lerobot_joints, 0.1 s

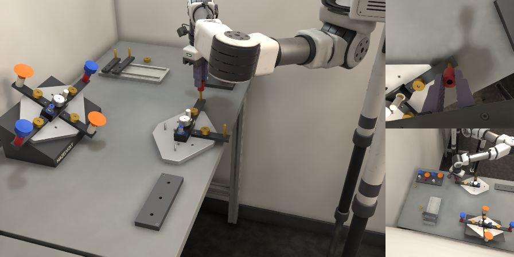R joints -59 100 88 128 -99 -86 131, 614 -38 951, 0 0 -100, -34 -94 0, 18. Torso joints 652. Base. Camera 289 1085 1573, 25 -79 -56, -96 -29 -1
{"j1.pos": -58.7, "j2.pos": 99.8, "j3.pos": 87.8, "j4.pos": 128.0, "j5.pos": -99.2, "j6.pos": -85.8, "j7.pos": 130.6, "grip.pos": 16, "t1.pos": 652.3, "forward.pos": 0.0, "left.pos": 0.0, "turn_left.pos": 0.0}

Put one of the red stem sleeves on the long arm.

{"j1.pos": -58.7, "j2.pos": 99.4, "j3.pos": 88.4, "j4.pos": 128.2, "j5.pos": -98.5, "j6.pos": -85.5, "j7.pos": 130.5, "grip.pos": 0, "t1.pos": 652.4, "forward.pos": 0.0, "left.pos": 0.0, "turn_left.pos": 0.0}
